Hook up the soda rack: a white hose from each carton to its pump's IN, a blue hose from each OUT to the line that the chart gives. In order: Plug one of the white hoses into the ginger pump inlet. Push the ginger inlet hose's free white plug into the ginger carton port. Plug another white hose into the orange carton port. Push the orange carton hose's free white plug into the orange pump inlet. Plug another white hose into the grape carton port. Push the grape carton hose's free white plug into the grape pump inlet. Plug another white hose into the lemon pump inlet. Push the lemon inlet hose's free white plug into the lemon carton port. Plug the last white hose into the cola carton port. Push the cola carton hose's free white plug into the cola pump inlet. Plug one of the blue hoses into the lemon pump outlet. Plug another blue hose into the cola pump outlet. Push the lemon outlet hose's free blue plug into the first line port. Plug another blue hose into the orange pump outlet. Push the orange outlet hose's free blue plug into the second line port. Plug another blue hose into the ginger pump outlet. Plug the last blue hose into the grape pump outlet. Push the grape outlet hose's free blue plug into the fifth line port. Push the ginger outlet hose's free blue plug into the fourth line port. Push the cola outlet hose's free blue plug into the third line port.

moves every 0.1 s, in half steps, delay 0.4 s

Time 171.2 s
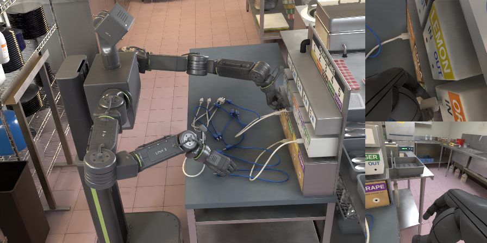C534 R519743536538582544576500435017t512518605i513560605m506537562r492534555l482533550e422698492 L588747629559553439501424435003t507471603i513449605m506463553r491464547l482464543e497711676

L508498499
hold
L506496497
L506496497
L506496495
L507494495
hold
L506494495
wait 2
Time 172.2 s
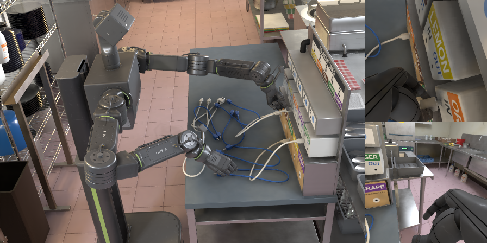C534 R519743536538582544576500435017t512518605i513560605m506537562r492534555l482533550e422698492 L588747629559553439502424435002t506470603i513448605m506463553r491464547l482464543e497711676

L506496495
hold
hold
L500500500500500500500
